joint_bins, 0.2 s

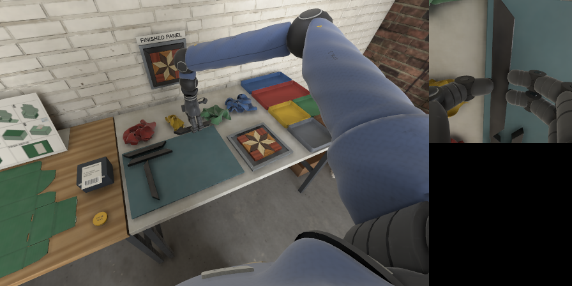R joints 96 27 -111 87 -72 5 -38, 845 -146 871, 0 0 -100, -99 -14 0, 18, tips 0 -21 159, 15 19 161, -15 19 160. Torso joints 722. Camera 134 -28 1536, 63 -21 -75, -31 -95 0

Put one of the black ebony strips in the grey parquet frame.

135 144 123 140 129 129 122 4 128 129 127 128 127 128 128 127 128 126
